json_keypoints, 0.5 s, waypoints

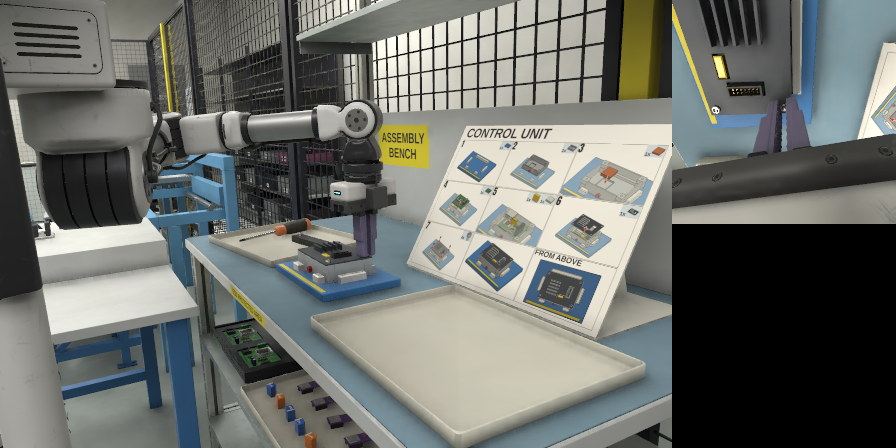R 676 13 915, 1 0 -100, 100 -9 1, 7. Base. Camera 48 -628 1145, 65 74 -20, 75 -66 -5
{"arm": {"points": [675.0, 12.4, 1035.4, 662.1, 14.2, 915.3, 689.2, 11.8, 915.4]}, "base": [0.0, 0.0, 0.000]}

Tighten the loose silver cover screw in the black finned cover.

{"arm": {"points": [673.5, 11.4, 1034.4, 671.0, 21.7, 914.4, 676.3, 2.2, 914.3]}}
